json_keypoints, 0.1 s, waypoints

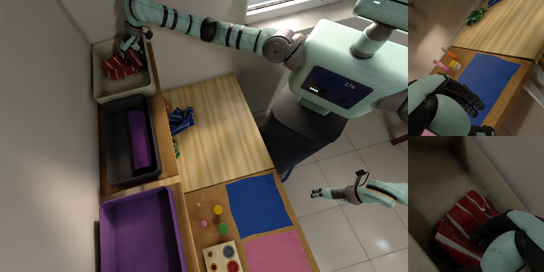R 376 -725 390, -3 2 -100, 85 -52 -3, 40, tips 13 13 104, 18 66 105, 3 65 105. L 357 198 142, 0 0 -100, -58 82 0, 24, tips 12 -21 105, 18 -58 106, 3 -58 106. Base. Camera 669 -94 955, -28 -29 -92, -59 80 -7
{"right": {"points": [379.7, -727.6, 509.9, 350.7, -709.9, 391.0, 401.7, -741.1, 388.9], "thumb": [12.8, 13.1, 104.3], "index": [17.9, 65.7, 105.4], "middle": [3.3, 65.5, 105.2]}, "left": {"points": [357.1, 198.6, 262.2, 344.3, 216.2, 142.2, 369.6, 180.4, 142.2], "thumb": [12.3, -21.1, 104.9], "index": [17.5, -57.6, 105.7], "middle": [3.1, -57.6, 105.5]}, "base": [0.0, 0.0, 0.000]}

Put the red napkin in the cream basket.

{"right": {"points": [380.1, -728.0, 507.4, 351.3, -710.4, 388.6, 401.7, -741.2, 386.5], "thumb": [12.9, 13.1, 104.4], "index": [17.9, 65.8, 105.4], "middle": [3.3, 65.0, 105.1]}, "left": {"points": [356.7, 199.4, 261.6, 344.5, 216.9, 141.5, 369.9, 181.2, 141.7], "thumb": [12.2, -20.9, 104.9], "index": [17.4, -57.4, 105.8], "middle": [3.2, -56.9, 105.5]}, "base": [0.1, 0.0, 0.000]}
